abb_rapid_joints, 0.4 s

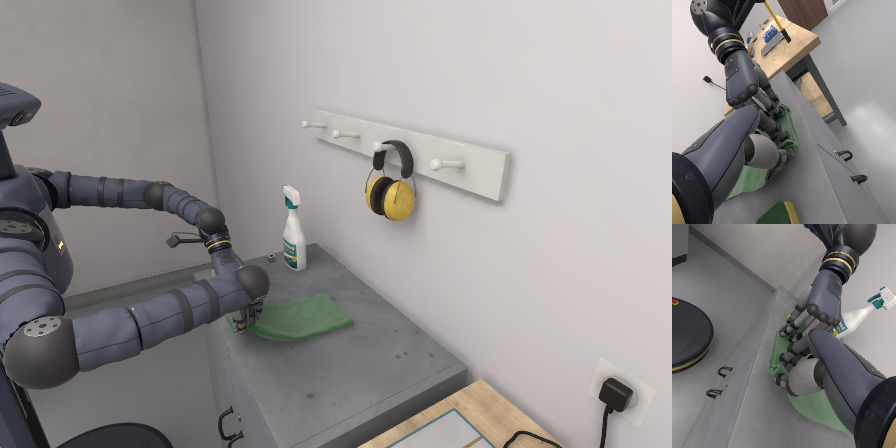R joints 65 78 -69 94 126 -71 -75, 460 -353 75, 2 11 -99, 15 98 11, 6, tips 15 35 125, 21 56 126, 4 56 126, -13 49 122, -28 51 110. L joints 79 -7 -86 73 85 -49 -10, 460 -261 76, 1 -12 -99, -6 99 -12, 4, tips 14 -37 125, 21 -55 127, 5 -57 124, -13 -49 122, -28 -50 110. Torso joints 709. Camera 278 -1098 645, 47 79 -39, 86 -51 0
T_ROB_R: MoveAbsJ [64.8,77.7,-69.4,93.9,126.3,-71.0,-74.7], vmax, fine, tool0;
T_ROB_R: g_MoveTo 6.0;
T_ROB_R: Set_thumb [14.7,35.0,124.7];
T_ROB_R: Set_index [20.9,56.0,125.9];
T_ROB_R: Set_middle [4.4,55.9,126.0];
T_ROB_R: Set_ring [-13.0,48.8,121.5];
T_ROB_R: Set_little [-27.6,50.9,109.6];
T_ROB_L: MoveAbsJ [79.0,-6.6,-85.5,73.1,84.8,-48.7,-10.2], vmax, fine, tool0;
T_ROB_L: g_MoveTo 3.9;
T_ROB_L: Set_thumb [14.3,-36.9,125.2];
T_ROB_L: Set_index [21.5,-54.7,126.9];
T_ROB_L: Set_middle [4.6,-56.8,124.3];
T_ROB_L: Set_ring [-12.9,-49.0,122.1];
T_ROB_L: Set_little [-27.9,-50.3,109.6];
Set_torso [709.3];

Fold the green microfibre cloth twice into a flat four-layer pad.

T_ROB_R: MoveAbsJ [67.6,86.3,-66.0,104.4,129.2,-73.8,-68.8], vmax, fine, tool0;
T_ROB_R: g_MoveTo 0.0;
T_ROB_R: Set_thumb [16.5,48.9,120.1];
T_ROB_R: Set_index [20.1,47.7,122.8];
T_ROB_R: Set_middle [4.6,51.1,124.1];
T_ROB_R: Set_ring [-12.9,48.4,121.3];
T_ROB_R: Set_little [-27.6,51.0,109.7];
T_ROB_L: MoveAbsJ [87.3,-4.4,-86.6,85.8,84.3,-49.6,4.2], vmax, fine, tool0;
T_ROB_L: g_MoveTo 0.0;
T_ROB_L: Set_thumb [16.3,-51.6,120.4];
T_ROB_L: Set_index [20.2,-43.0,122.7];
T_ROB_L: Set_middle [4.6,-55.5,123.8];
T_ROB_L: Set_ring [-12.8,-48.8,122.0];
T_ROB_L: Set_little [-27.9,-50.4,109.6];
Set_torso [708.3];
